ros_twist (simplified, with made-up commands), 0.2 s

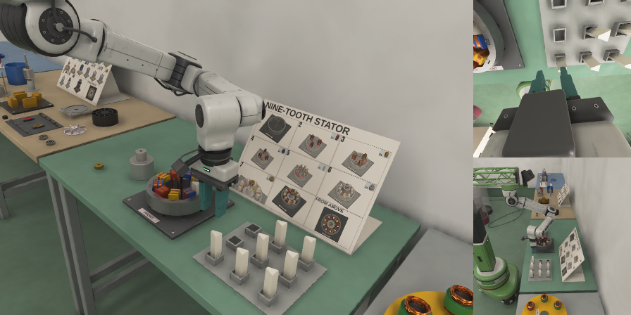R 504 -300 137, 0 1 -100, 5 -100 -1, 33. Base. Camera -2 -755 616, 70 55 -46, 64 -77 5

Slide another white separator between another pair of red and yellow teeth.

twist: {linear: {x: -0.052, y: -0.069, z: -0.067}, angular: {x: -0.02, y: -0.01, z: -0.34}}
gripper: {position: 0.033}
cmd_vel: {linear: {x: 0.000, y: 0.000}, angular: {z: 0.00}}
